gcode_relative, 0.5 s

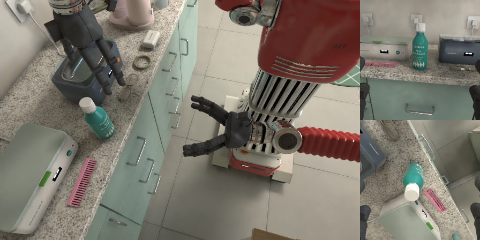R 491 -551 270, 7 -3 -100, 49 87 0, 126, tips 18 -74 147, 18 74 147, -18 74 147, -18 -74 147. L 501 -317 118, 11 -99 0, -99 -11 0, 126, tips 18 74 147, 18 -74 147, -18 -74 147, -18 74 147. Camera 788 -248 661, -47 -17 -87, -27 96 -4

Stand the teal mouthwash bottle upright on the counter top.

M2
